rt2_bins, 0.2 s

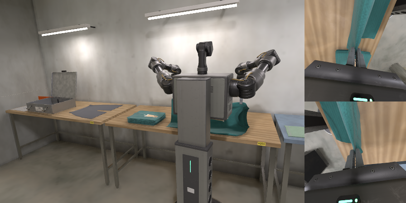R 498 -178 232, -17 -1 -99, 98 5 -17, 5. L 467 421 232, -17 0 -99, -98 -5 17, 5. Base. Camera -1199 -413 646, 82 53 -23, 54 -84 -6

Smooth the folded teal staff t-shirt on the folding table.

0 140 129 114 128 125 128 241 141 129 114 128 126 128 240 128 128 128
